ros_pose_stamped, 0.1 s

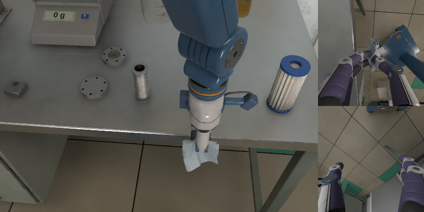R 659 -225 92, 0 0 -100, 0 100 0, 126, tips 0 -75 146, 12 74 147, -12 74 147. L 502 178 75, 0 0 -100, -71 -71 0, 0, tips 0 7 146, 12 -7 147, -12 -8 147. Camera 252 -32 565, 38 52 -77, 78 -63 -4
right_pose: {position: {x: 0.6589, y: -0.2246, z: 0.0919}, orientation: {x: 0.000, y: -1.000, z: 0.000, w: 0.002}}
right_gripper: {position: 0.1261}
right_thumb: {thumb_x: 0.0000, thumb_y: -0.0749, thumb_z: 0.1456}
right_index: {index_x: 0.0115, index_y: 0.0736, index_z: 0.1467}
right_middle: {middle_x: -0.0115, middle_y: 0.0736, middle_z: 0.1467}
left_pose: {position: {x: 0.5020, y: 0.1782, z: 0.0748}, orientation: {x: 0.924, y: -0.381, z: 0.000, w: 0.001}}
left_gripper: {position: 0.0000}
left_thumb: {thumb_x: 0.0000, thumb_y: 0.0073, thumb_z: 0.1462}
left_index: {index_x: 0.0115, index_y: -0.0072, index_z: 0.1473}
left_middle: {middle_x: -0.0115, middle_y: -0.0081, middle_z: 0.1471}

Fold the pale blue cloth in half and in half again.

right_pose: {position: {x: 0.6590, y: -0.2249, z: 0.0918}, orientation: {x: 0.000, y: -1.000, z: 0.000, w: 0.001}}
left_pose: {position: {x: 0.5018, y: 0.1770, z: 0.0748}, orientation: {x: 0.924, y: -0.382, z: 0.000, w: 0.001}}
left_thumb: {thumb_x: 0.0000, thumb_y: 0.0001, thumb_z: 0.1433}
left_index: {index_x: 0.0115, index_y: -0.0016, index_z: 0.1452}
left_middle: {middle_x: -0.0115, middle_y: -0.0026, middle_z: 0.1450}
